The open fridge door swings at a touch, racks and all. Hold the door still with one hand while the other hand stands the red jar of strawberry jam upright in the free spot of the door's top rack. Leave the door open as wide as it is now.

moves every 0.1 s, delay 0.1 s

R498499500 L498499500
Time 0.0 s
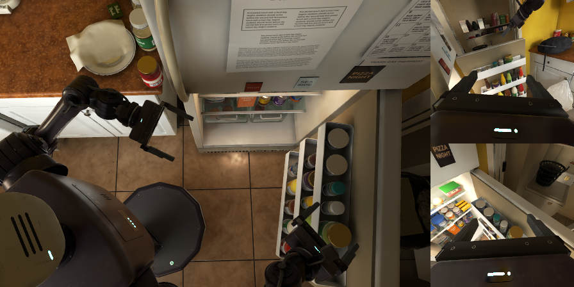C577 R571681243570553548563486424110e503628139 L478693297590515460457528414110e360725300

L498500500
L499501500
R499499499e500503500 L499503499e501503500
Re500505500 L499504499e501506501
Re499506500 L498505500e501507501
Re500506500 L498506500e500507501
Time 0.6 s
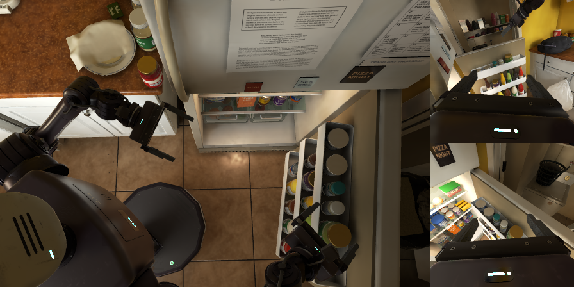C577 R571681243570553548563486424110e503629139 L478694297590515460457528414110e360726300

R498498500e500507500 L498508500e500508501
Re499509500 L499509500e501510501
Re499510500 L499510500e501512501
Re499511501 L499512499e501513501
Re499511501 L498513499e500514500
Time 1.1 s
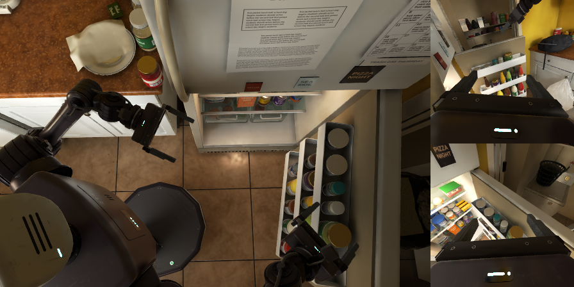C577 R571681243570553548563486424110e501634139 L478700297590515460457528414110e360732300

Re498512501 L498514500e500515501
Re498513501 L498515500e501516501
Re499514501 L499516500e501517501
Re499514501 L499517500e501517501
Re498514502 L499518500e500519501
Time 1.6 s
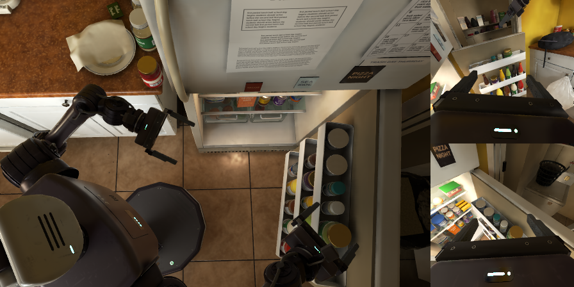C577 R571680243570553548563486424110e500640139 L478708297590515460457528414110e360739300

Re498515502 L498519499e500520501
Re498515502 L498519499e501520501
Re498514503 L499519500e501520500
R499498499e498513503 L499520500e500520499
Re497513503 L499522500e499519499
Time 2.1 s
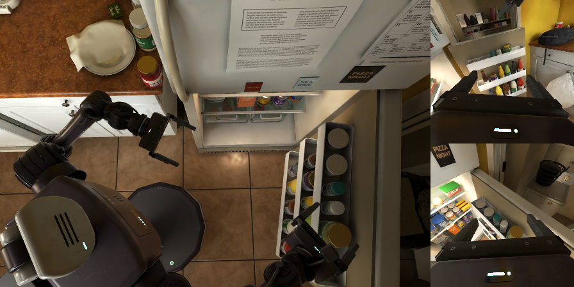C577 R571680243570553548563486424110e499649140 L478719297590515460457528414110e360750300

Re497512504 L498522500e499520499
Re497512504 L498522500e499520499
Re497512504 L499521500e500520500
Re497512504 L499520499e500520500
Re497512504 L499520499e500520500
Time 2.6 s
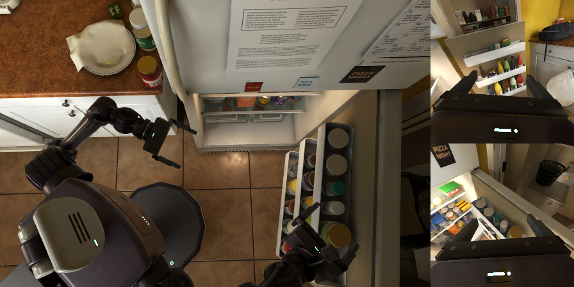C577 R571680243570553548563486424110e496656141 L478731297590515460457528414110e359761299

Re496512505 L499519500e500520501
Re496511505 L499519500e501520501
Re496511505 L498519500e500520500
Re496511505 L498519500e500520500
Re496511506 L499519499e500520501
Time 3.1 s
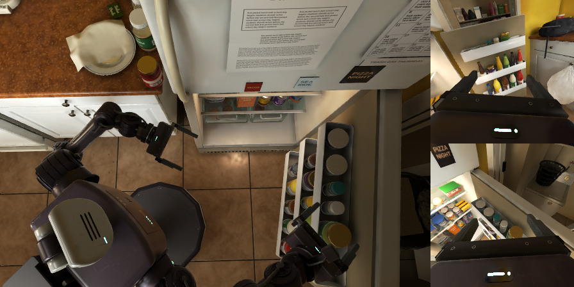C577 R571680243570553548563486424110e494664144 L478743297590515460457528414110e359775299

Re496511506 L499519499e501520501
R499500500e496512506 L499519500e501520501
Re496511506 L499519500e500520501
Re496511507 L499520500e500520501
Re496512507 L499519499e501520501
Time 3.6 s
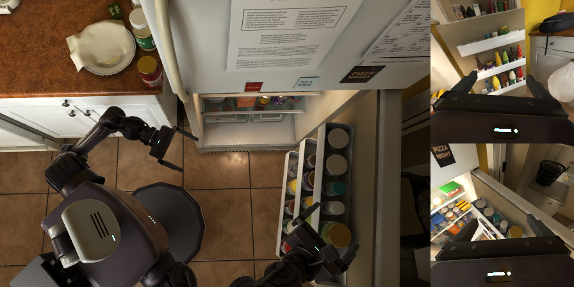C577 R571680243570553548563486424110e491670148 L478755297590515460457528414110e359786299

Re496512507 L499517499e501520502
Re495511507 L499516500e502520502
Re495511508 L499516500e502520502
Re496511508 L499515500e502519503
R498500499e497510507 L499514500e501516502
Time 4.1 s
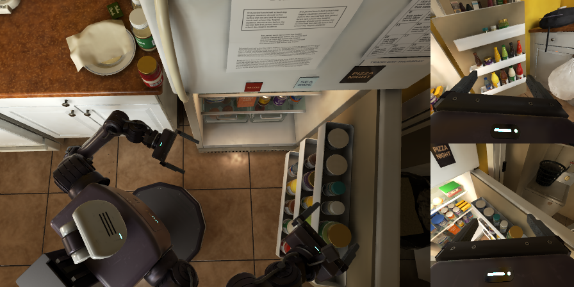C577 R571680243570553548563486424110e488677152 L478764297590515460457528414110e360797300

Re497508505 L499512500e500513501
Re498506505 L499511499e500511500
R499500500e499506505 L499510499e500510500
Re499505505 L499509499e500509500
Re499505504 L499508500e500508500
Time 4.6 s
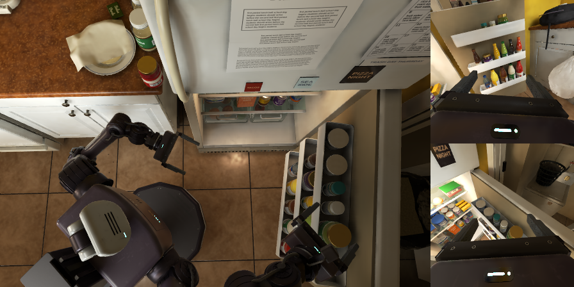C577 R571680243570553548563486424110e487680154 L478770297590515460457528414110e360802300

L499506500e500507500
L499505500e500505500
R499500499 L499503499e500504500
L499502499
hold
